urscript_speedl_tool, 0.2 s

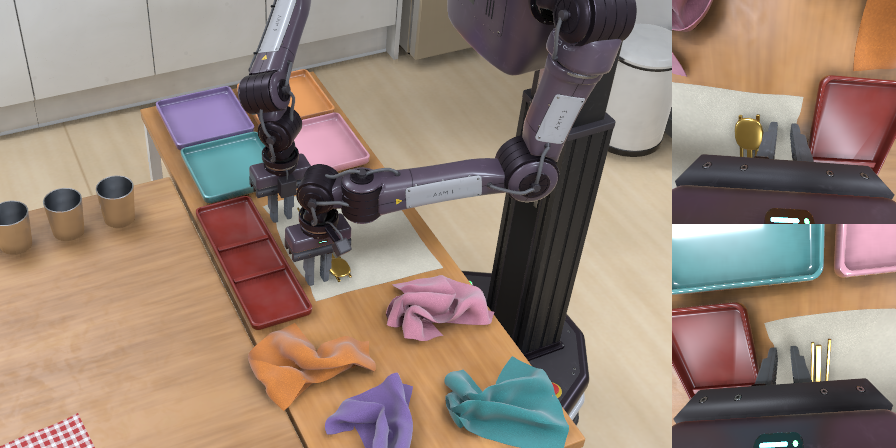R -75 1326 1505, 0 100 0, 92 0 39, 18. L -1 1326 1333, -1 100 0, -92 -1 -39, 18. Base. Camera 1339, 2 67 74, 100 -3 0

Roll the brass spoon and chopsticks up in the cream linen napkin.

speedl(in_tool([-0.001, 0.009, 0.000, 0.01, -0.01, 0.00]), a=5) # right
rq_move(217) # right
speedl(in_tool([0.001, -0.009, -0.003, -0.01, 0.00, 0.00]), a=5) # left
rq_move(216) # left
set_base([0.000, 0.000, 0.00])
